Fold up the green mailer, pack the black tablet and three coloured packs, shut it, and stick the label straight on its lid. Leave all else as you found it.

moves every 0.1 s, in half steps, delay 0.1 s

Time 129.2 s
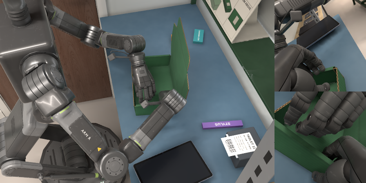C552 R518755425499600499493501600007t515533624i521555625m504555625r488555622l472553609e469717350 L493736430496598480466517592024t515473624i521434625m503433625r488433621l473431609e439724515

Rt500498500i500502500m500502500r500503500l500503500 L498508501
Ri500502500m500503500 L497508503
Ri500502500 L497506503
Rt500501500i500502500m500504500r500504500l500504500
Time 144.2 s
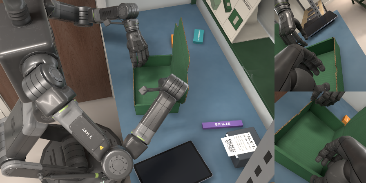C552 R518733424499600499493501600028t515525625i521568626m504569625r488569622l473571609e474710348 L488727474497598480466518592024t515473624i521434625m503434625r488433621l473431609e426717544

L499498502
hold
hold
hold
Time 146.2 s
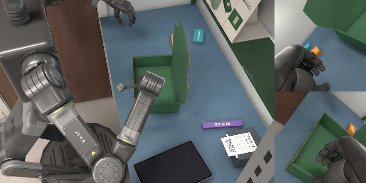C552 R499728424499600499493501600028t515525625i521568626m504569625r488569622l473571609e468708340 L479720534513599496404513524024t515473624i521434625m503434625r488433621l473431609e382703569

hold
L501498498
hold
hold
hold
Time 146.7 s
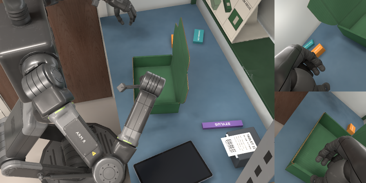C552 R499728424499600499493501600028t515525625i521568626m504569625r488569622l473571609e468708340 L480720535513599497403514522024t515473624i521434625m503434625r488433621l473431609e381702569

R502498499 L501500498
hold
hold
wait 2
Le508528485
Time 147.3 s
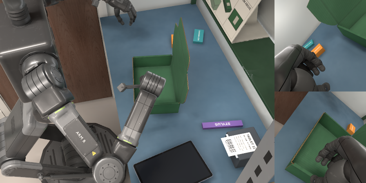C552 R500728424499600499493501600028t515525625i521568626m504569625r488569622l473571609e468708340 L480720534513599497403514522024t515473624i521434625m503434625r488433621l473431609e382702569

Le514556467
Le521568455
Le524566452
Le529566448
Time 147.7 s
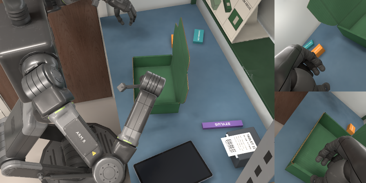C552 R500728424499600499493501600028t515525625i521568626m504569625r488569622l473571609e468708340 L480720534513599497403514522024t515473624i521434625m503434625r488433621l473431609e384711564

Le534562443
Le535558440
Le532542450
hold
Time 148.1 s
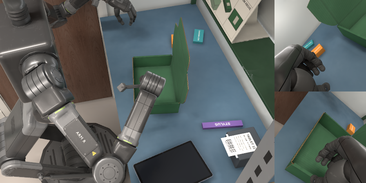C552 R500728424499600499493501600028t515525625i521568626m504569625r488569622l473571609e468708340 L480720534513599497403514522024t515473624i521434625m503434625r488433621l473431609e390724552

hold
hold
B499500500
B492503496
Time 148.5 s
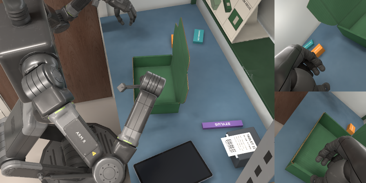C552 R500728424499600499493501600028t515525625i521568626m504569625r488569622l473571609e468708340 L480720534513599497403513522024t515473624i521434625m503434625r488433621l473431609e392726549

B480508490
B467514483
B455518478
B448521475
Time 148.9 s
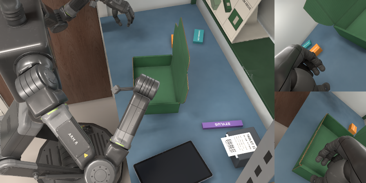C552 R492728421498600499496501600028t515525625i521568626m504569625r488569622l473571609e456708339 L475721532512599497404513525024t515473624i521434625m503434625r488433621l473431609e386726550

B445522473
B449521474
B456519477
B465515482
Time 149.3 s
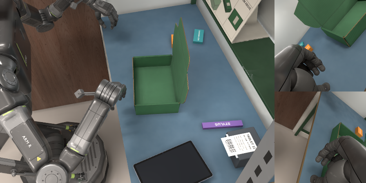C552 R464728416499600499504501600028t515525625i521568626m504569625r488569622l473571609e424708336 L456720528513599496406514532024t515473624i521434625m503434625r488433621l473431609e371726553

B479508489
hold
hold
hold
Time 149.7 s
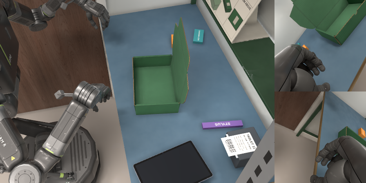C552 R451727415499600499507501600028t515525625i521568626m504569625r488569622l473571609e409708337 L448720527513599495408514536024t515473624i521434625m503434625r488433621l473431609e364726554

hold
R492496500
hold
hold
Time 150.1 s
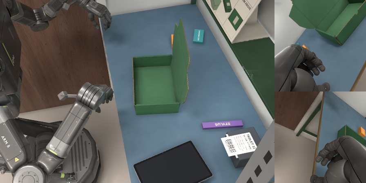C552 R453728415499600499507501600028t515525625i521568626m504569625r488569622l473571609e410708336 L449721527513599495408513536024t515473624i521434625m503434625r488433621l473431609e364726554

hold
hold
R500498500 L500498500
hold
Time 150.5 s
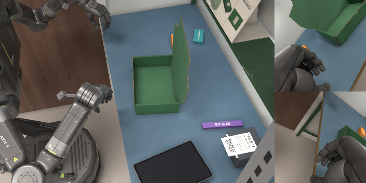C552 R453728415499600499507501600028t515525625i521568626m504569625r488569622l473571609e410708336 L449720527513599495408514536024t515473624i521434625m503434625r488433621l473431609e364726554

R500496500e508510500 L500496500e510508506
R500496500e515518500 L500496500e519516509
Re518524499 Le526522512
Re521524500 Le528522513
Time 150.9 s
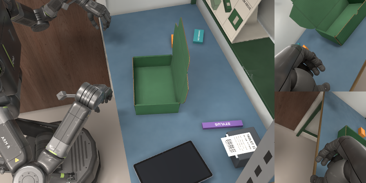C552 R453728415499600499507501600028t515525625i521568626m504569625r488569622l473571609e411710336 L449720527513599495408513536024t515473624i521434625m503434625r488433621l473431609e365728555

Re523528502 Le531524514
Re525530501 Le533524516
Re525530501 Le535524515
R500498500e526528503 Le533522516
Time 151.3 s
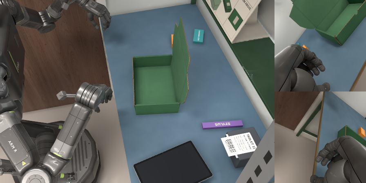C552 R453728415499600499507501600028t515525625i521568626m504569625r488569622l473571609e415715336 L449720527513599495408514536024t515473624i521434625m503434625r488433621l473431609e371733558

Re523524502 L500500500e530520512
R500500500e519520503 Le525516510
Re515516502 Le519512507
hold
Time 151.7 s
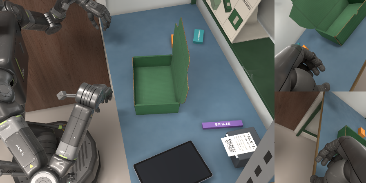C552 R453728415499600499507501600028t515525625i521568626m504569625r488569622l473571609e420720337 L449720527513599495408513536024t515473624i521434625m503434625r488433621l473431609e378737561

L498500501
hold
hold
hold
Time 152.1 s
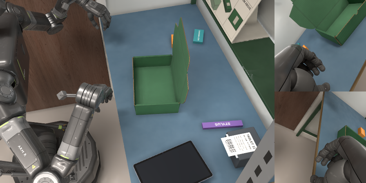C552 R453728415499600499507501600028t515525625i521568626m504569625r488569622l473571609e421721337 L449720527513599495408514536024t515473624i521434625m503434625r488433621l473431609e379737561

R511498489505514495500t500499500i500501500m500501500r500501500l500501500
R525496479508528490500t500497500i500503500m500502500r500503500l500502500
R531496471511536487500m500502500
R532496473510536485500
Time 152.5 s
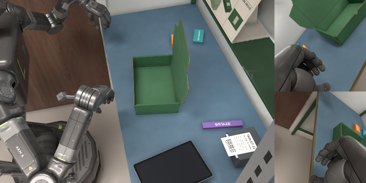C552 R456728413502600502517498599030t515525625i521569626m504569625r488570622l473572609e418721334 L449721527513599495408514536024t515473624i521434625m503434625r488433621l473431609e379737561

R532496473510538485500
R532494474510538485500
R534494474511536487500e465508485
R534494474511536487500e469514492
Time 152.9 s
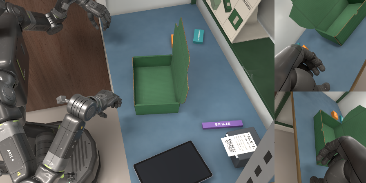C552 R462727408513599507541488590033t515523625i521571626m504571625r488572622l473573609e408720329 L449720527513599495408514536024t515473624i521434625m503434625r488433621l473431609e379737561

R534496474509536487500e472518495
R532494474508536485500
R532496474508536485500
R532496474510536485500
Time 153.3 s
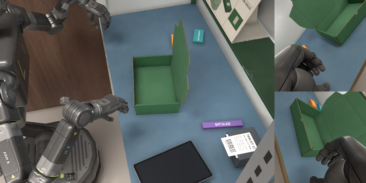C552 R470726402525596509560477576033t515523625i521571626m504571625r488572622l473573609e402723327 L449720527513599495408514536024t515473624i521434625m503434625r488433621l473431609e379738561

R535498476511536487500
R535498476511536487500
R533496476509536487500
R531494477508538485500
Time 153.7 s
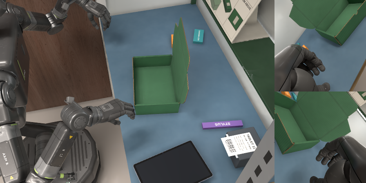C552 R477726397536593509575465557033t515523625i521571626m504571625r488572622l473573609e399729330 L449720527513599495408514536024t515473624i521434625m503434625r488433621l473431609e379738561

R531494477508538485500
R533496476510536485500
R535494476510536485500
R535496476509536487500
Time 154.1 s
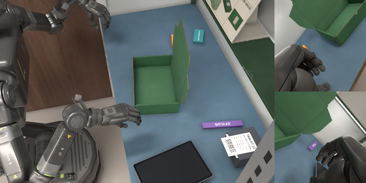C552 R484725392547588505583454533033t515523625i521571626m504571625r488572622l473573609e398737336 L449720527513599495408514536024t515473624i521434625m503434625r488433621l473431609e379738561

R535494476509538487500
R533496476509536487500
R533498476508536485500
R533502478508536485500
